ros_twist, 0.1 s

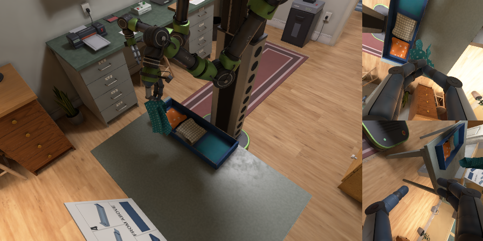R 301 -428 158, 25 69 -67, 23 63 74, 57, tips 0 -38 145, 12 37 146, -12 36 146. L 525 89 341, 0 0 -100, 94 35 0, 0, tips 0 7 144, 12 -1 145, -12 -4 147. Base. Camera 848 657 950, -39 -51 -77, -74 67 -7

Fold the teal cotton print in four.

right_twist: {linear: {x: 0.000, y: 0.000, z: 0.000}, angular: {x: 0.00, y: 0.00, z: 0.00}}
right_gripper: {position: 0.057}
right_thumb: {thumb_x: 0.000, thumb_y: 0.000, thumb_z: 0.000}
right_index: {index_x: 0.000, index_y: 0.000, index_z: 0.000}
right_middle: {middle_x: 0.000, middle_y: 0.000, middle_z: 0.000}
left_twist: {linear: {x: 0.000, y: 0.000, z: 0.000}, angular: {x: 0.00, y: 0.00, z: 0.00}}
left_gripper: {position: 0.000}
left_thumb: {thumb_x: 0.000, thumb_y: 0.000, thumb_z: 0.000}
left_index: {index_x: 0.000, index_y: 0.000, index_z: 0.000}
left_middle: {middle_x: 0.000, middle_y: 0.000, middle_z: 0.000}
cmd_vel: {linear: {x: 0.000, y: 0.000}, angular: {z: 0.00}}
